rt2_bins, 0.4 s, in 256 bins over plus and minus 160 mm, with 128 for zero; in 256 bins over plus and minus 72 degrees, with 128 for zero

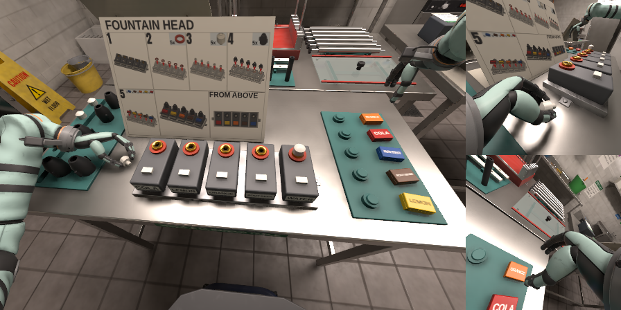R 678 -370 116, 0 0 -100, 96 -26 0, 59, tips 13 3 105, 18 75 105, 4 75 105. L 473 332 17, -41 -64 -65, -84 54 0, 19, tips 13 -23 105, 17 -54 105, 4 -55 105. Base. Head 5 37. Camera 226 8 405, 59 7 -81, 9 -100 -3

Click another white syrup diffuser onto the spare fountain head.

0 128 128 128 128 128 128 67 128 128 128 128 128 128 128 128 128 128 128 146 128 128 128 242 127 131 129 128 127 129 128 128 128 128 128 128 128 128
